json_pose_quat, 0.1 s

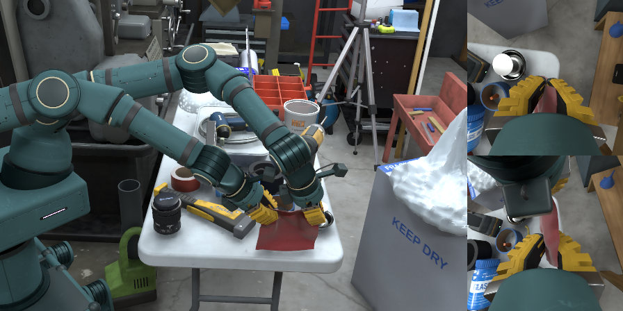R 554 441 119, 40 59 -70, 70 -69 -18, 0. L 629 518 119, 19 41 -89, 70 -70 -18, 0. Camera 1095 -239 772, -60 62 -51, 70 72 4
{"right": {"position": [0.554, 0.441, 0.119], "rotation": [0.222, -0.863, -0.324, -0.318], "gripper": 0.000}, "left": {"position": [0.629, 0.518, 0.119], "rotation": [0.162, -0.906, -0.354, -0.166], "gripper": 0.000}}

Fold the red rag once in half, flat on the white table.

{"right": {"position": [0.568, 0.427, 0.135], "rotation": [0.166, -0.857, -0.345, -0.346]}, "left": {"position": [0.643, 0.504, 0.135], "rotation": [0.104, -0.903, -0.369, -0.193]}}
